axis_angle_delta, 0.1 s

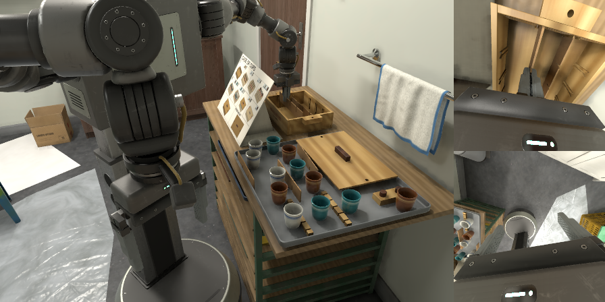R 544 -275 359, 0 0 -100, 0 -100 0, 110. L 27 747 90, 0 0 -100, 52 85 0, 2. Base. Camera 863 -449 718, -62 58 -53, 71 70 -7

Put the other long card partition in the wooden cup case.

right position: 0.0 0.0 0.0
left position: 0.0 -0.1 -0.6; rotation: -0.69 0.64 0.34 0.3; gripper: 0.0
